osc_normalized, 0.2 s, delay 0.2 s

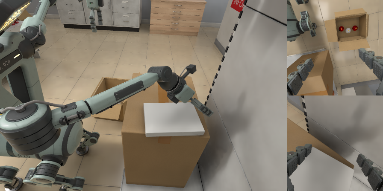R 849 -33 718, 71 22 -66, 39 -91 12, 116. L 333 437 832, 0 0 -100, 0 100 0, 116. Camera 641 -497 1139, -2 76 -65, 100 6 3

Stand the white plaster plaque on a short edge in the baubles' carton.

[0.071, -0.010, -0.020, 0.064, -0.002, -0.127, -1.00, 0.000, 0.000, 0.000, 0.000, 0.000, 0.000, -1.00]
